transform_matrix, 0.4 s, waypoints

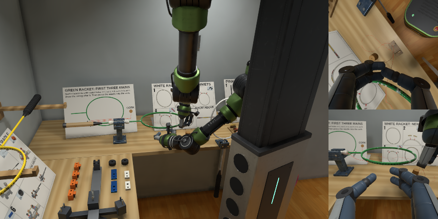R 417 99 910, 92 -30 -24, -28 -95 10, 29, tips 0 -24 145, 12 22 146, -12 22 146. L 453 -66 898, 16 -30 -94, -42 84 -34, 0, tips 0 5 128, 12 -5 130, -12 -4 130. Base. Camera -555 660 1561, 79 -45 -42, -49 -87 3
right matrix: 0.258 -0.282 0.924 0.417 0.026 -0.954 -0.299 0.099 0.966 0.101 -0.239 0.910; gripper: 0.029; thumb: 0.000 -0.024 0.145; index: 0.012 0.022 0.146; middle: -0.012 0.022 0.146
left matrix: -0.895 -0.417 0.156 0.453 -0.446 0.844 -0.299 -0.066 -0.007 -0.337 -0.941 0.898; gripper: 0.000; thumb: 0.000 0.005 0.128; index: 0.012 -0.005 0.130; middle: -0.012 -0.004 0.130
base: 0.000 0.000 0.000

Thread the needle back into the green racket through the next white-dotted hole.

right matrix: 0.258 -0.283 0.924 0.416 0.029 -0.953 -0.300 0.099 0.966 0.105 -0.238 0.910; thumb: 0.000 -0.024 0.146; index: 0.012 0.022 0.147; middle: -0.012 0.022 0.147
left matrix: -0.898 -0.412 0.155 0.452 -0.440 0.846 -0.302 -0.066 -0.007 -0.340 -0.941 0.899; thumb: 0.000 0.003 0.127; index: 0.012 -0.003 0.129; middle: -0.012 -0.003 0.129
